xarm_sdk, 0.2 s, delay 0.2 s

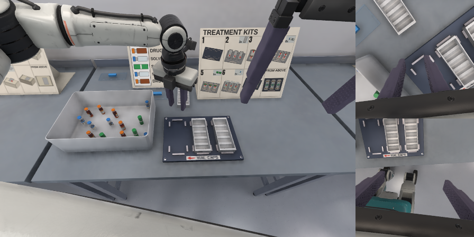R 345 -143 322, 0 0 -100, 0 -100 0, 128. L 509 79 98, 9 -3 -100, -31 -95 0, 40. Base. Head 10 52. Camera 144 13 487, 60 11 -79, 17 -98 0
right.set_servo_cartesian([344.6, -142.7, 322.0, 179.9, -0.1, 0.0])
right.set_gripper_position(850)
left.set_servo_cartesian([509.2, 78.8, 98.2, 179.9, -5.6, -18.1])
left.set_gripper_position(267)
base.move(0.0, 0.0, 0.0)
head.move(10.0, 52.1)

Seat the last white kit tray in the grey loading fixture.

right.set_servo_cartesian([344.6, -142.7, 322.2, 180.0, 0.0, 0.0])
left.set_servo_cartesian([617.9, 77.2, 68.1, 180.1, -10.8, 1.8])
left.set_gripper_position(460)
base.move(0.1, -0.1, 0.0)
